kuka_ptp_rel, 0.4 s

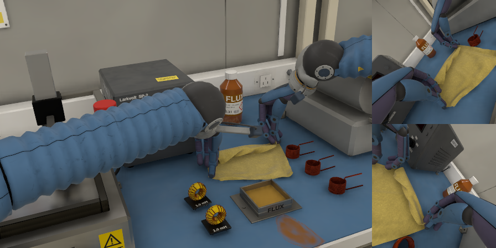R joints 108 44 -104 96 -106 49 -144, 855 -184 20, 1 0 -100, 91 42 1, 0, tips 12 35 143, 24 41 142, 6 45 143, -11 42 138. L joints 96 35 -90 105 51 -60 57, 799 13 19, 12 -5 -99, -91 40 -13, 19, tips 15 -25 145, 23 -59 142, 6 -59 142, -11 -59 138. Torso joints 226. Camera 144 291 463, 86 -29 -43, -35 -94 -5

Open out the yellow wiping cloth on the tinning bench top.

R: GRIP(0.4)
L: PTP_REL {A1 -0.10, A2 0.23, A3 0.11, A4 0.69, A5 -0.72, A6 -0.94, A7 1.39}
L: GRIP(25.3)
L: SET_thumb({thumb_x -0.9, thumb_y 1.6, thumb_z 0.2})
